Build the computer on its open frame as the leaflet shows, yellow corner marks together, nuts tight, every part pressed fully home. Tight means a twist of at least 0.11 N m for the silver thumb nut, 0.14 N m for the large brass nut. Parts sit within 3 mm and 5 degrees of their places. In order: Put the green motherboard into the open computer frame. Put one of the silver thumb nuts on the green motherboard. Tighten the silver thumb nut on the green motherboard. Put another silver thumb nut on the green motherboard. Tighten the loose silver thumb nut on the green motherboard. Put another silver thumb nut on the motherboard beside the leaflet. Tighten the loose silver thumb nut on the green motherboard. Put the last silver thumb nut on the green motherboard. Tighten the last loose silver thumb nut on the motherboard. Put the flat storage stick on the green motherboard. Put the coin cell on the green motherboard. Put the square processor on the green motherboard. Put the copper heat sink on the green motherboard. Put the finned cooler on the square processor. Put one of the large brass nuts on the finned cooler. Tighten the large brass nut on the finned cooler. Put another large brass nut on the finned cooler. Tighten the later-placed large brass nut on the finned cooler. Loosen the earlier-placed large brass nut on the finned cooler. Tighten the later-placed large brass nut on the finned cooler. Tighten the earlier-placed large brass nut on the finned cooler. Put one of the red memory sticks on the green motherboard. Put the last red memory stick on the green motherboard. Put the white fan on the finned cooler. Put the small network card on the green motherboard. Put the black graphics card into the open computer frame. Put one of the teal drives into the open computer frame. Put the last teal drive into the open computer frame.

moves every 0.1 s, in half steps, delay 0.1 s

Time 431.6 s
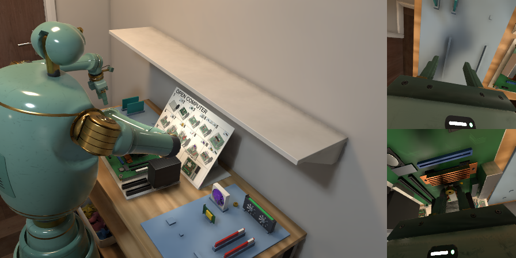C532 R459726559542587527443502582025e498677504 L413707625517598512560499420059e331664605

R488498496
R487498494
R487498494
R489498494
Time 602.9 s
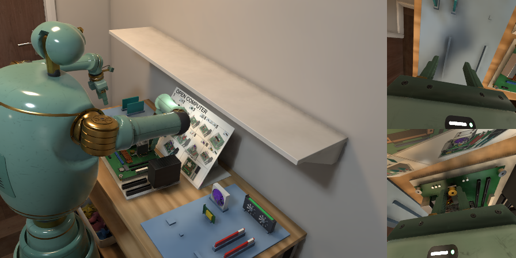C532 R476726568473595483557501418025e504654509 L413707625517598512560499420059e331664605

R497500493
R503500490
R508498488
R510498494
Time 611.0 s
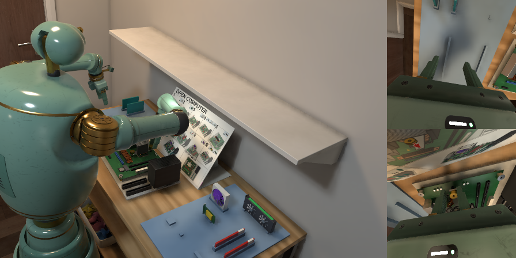C532 R479726569473595483557501418025e503655510 L413707625517598512560500420059e332664605

R477498492
R475498491
R479498491
R488498492
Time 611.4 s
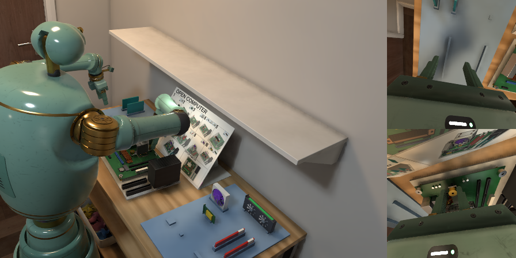C532 R477726568473595483557501418025e504654509 L413707625517598512560499420059e331664605

R496498491
R502500495
R509500501
R510500504
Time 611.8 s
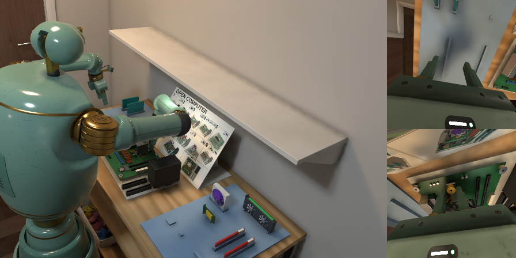C532 R476726567473595483557502418024e505654508 L412707625517598512560499420059e331664605

R509498505
hold
hold
hold
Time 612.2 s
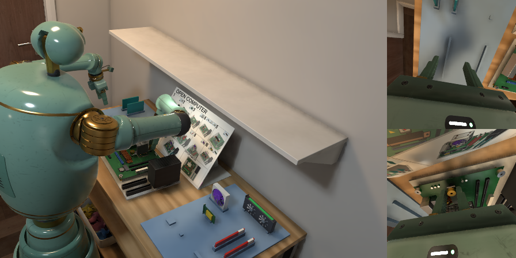C532 R477726567472595483557502418024e505655508 L412707625517598512560499420059e331664605

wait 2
R500500500
hold
R500500500500494500500
R500498500500486500500
R500498500500478500500
R500500500500472500500
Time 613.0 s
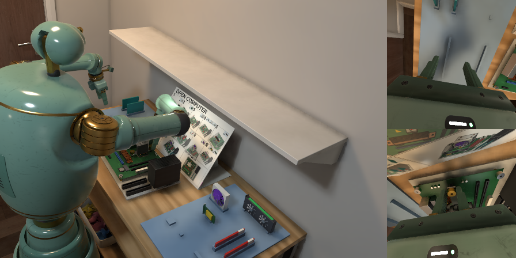C532 R478726568473595482561502421024e504655509 L412707625517598512560499420059e331664605

R499500498500470500500
R499500498500470500500
R499498498500470500500
R500498500499470498500
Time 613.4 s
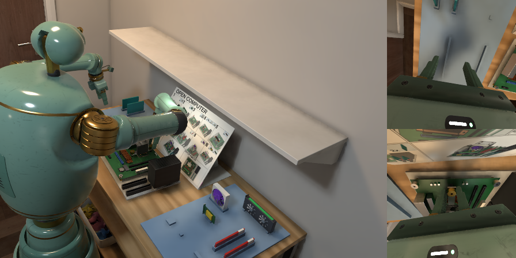C532 R478726568478595476577502436024e501656512 L412707625517598512560499420059e331664605

R500498500499476498500
R500500500500482500500
hold
hold
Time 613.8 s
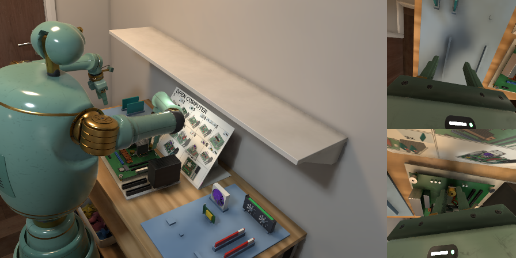C532 R478726568483595472587502451024e499656514 L412707625517598512560499420059e331664605

hold
R499498498500500500476
hold
hold
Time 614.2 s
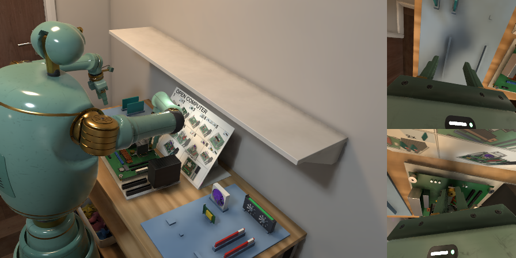C532 R478726568483594472588502452019e499656514 L412707625517598512560499420059e331664605

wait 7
R499498498502508499500
R499498498502516499500
R499496498500526500500
R500496500498532501500e512488493
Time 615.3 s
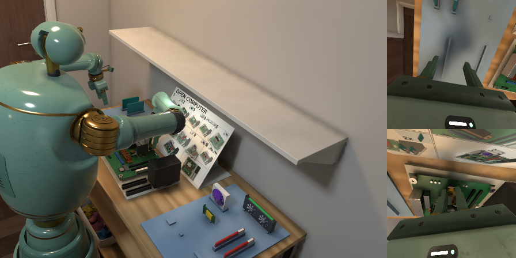C532 R478726568482595474585502447019e500656513 L413707625517598512560499420059e331664605

R500494500500534500500
R500492500500536500500
R499492498500536500500
R499490498500534500500
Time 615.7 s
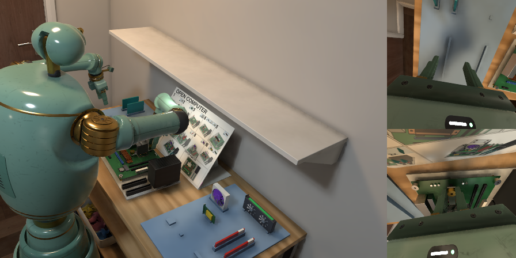C532 R478726568476595479569502427019e503654511 L413707625517598512560499420059e331664605

R499492498500534500500
R499492498501536502500
R499492498501536502500
R499492498498534501500
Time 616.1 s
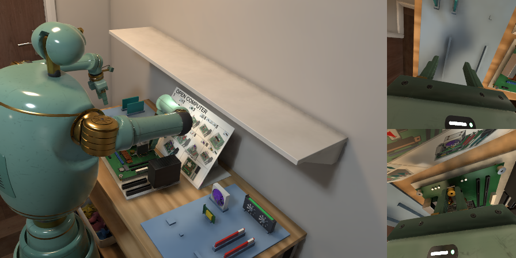C532 R478726568471595487547502412018e507653507 L413707625517598512560499420059e331664605

R499492498498534501500
R499492498500534500500
R499492498500528500500
R499492498501522502500
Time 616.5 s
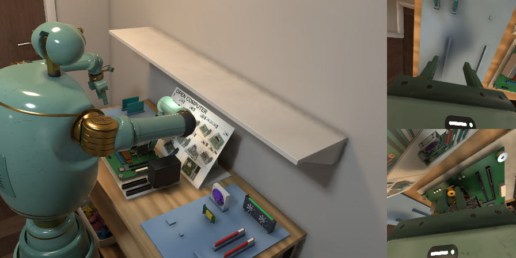C532 R477726568469595495523502403018e509652504 L413707625517598512560499420059e331664605

hold
hold
hold
R499492498498500501515
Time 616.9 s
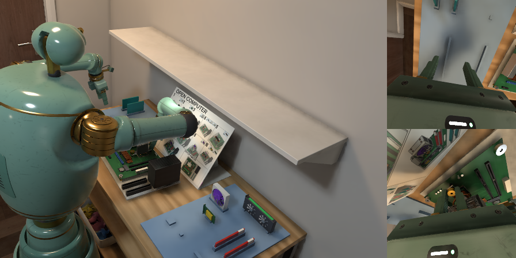C532 R477726568468595498513502401018e511652503 L413707625517598512560499420059e331664605

R499492498498500501506
R499496498500500500500
hold
hold
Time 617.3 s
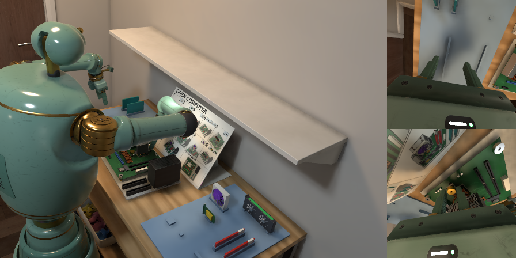C532 R477725568468595498513502401024e511651503 L412707625517598512560499420059e331664605

hold
R499500498500496500500
R499500498500488500500
R500500500500480500500
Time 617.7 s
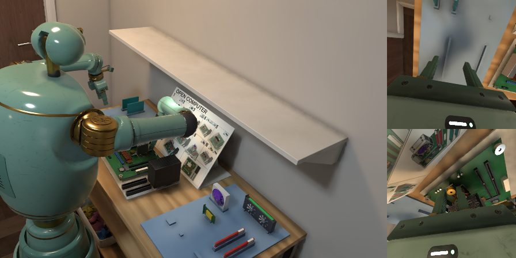C532 R477725567468595497515502401024e510651503 L412707625517598512560499420059e331664605

R500500500500470500500
R498500501500464500500
R500500500500464500500
R500500500500464500500
